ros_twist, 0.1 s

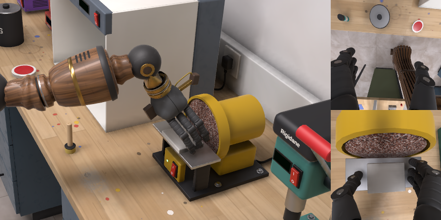R 744 -528 132, 48 -9 -87, 3 -99 11, 103, tips 0 -63 145, 23 57 147, 0 57 146, -23 58 146. L 435 370 368, 0 0 -100, 0 -100 0, 126, tips 0 76 145, 23 -74 147, 0 -74 147, -23 -74 147. Camera 141 -1450 879, 43 73 -53, 88 -47 6

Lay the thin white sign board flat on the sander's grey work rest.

right_twist: {linear: {x: 0.000, y: 0.000, z: 0.000}, angular: {x: 0.00, y: 0.00, z: 0.00}}
right_gripper: {position: 0.105}
right_thumb: {thumb_x: 0.000, thumb_y: 0.000, thumb_z: 0.000}
right_index: {index_x: 0.000, index_y: 0.000, index_z: 0.000}
right_middle: {middle_x: 0.000, middle_y: 0.000, middle_z: 0.000}
right_ring: {ring_x: 0.000, ring_y: 0.000, ring_z: 0.000}
left_twist: {linear: {x: 0.000, y: 0.000, z: 0.000}, angular: {x: 0.00, y: 0.00, z: 0.00}}
left_gripper: {position: 0.126}
left_thumb: {thumb_x: 0.000, thumb_y: 0.000, thumb_z: 0.000}
left_index: {index_x: 0.000, index_y: 0.000, index_z: 0.000}
left_middle: {middle_x: 0.000, middle_y: 0.000, middle_z: 0.000}
left_ring: {ring_x: 0.000, ring_y: 0.000, ring_z: 0.000}
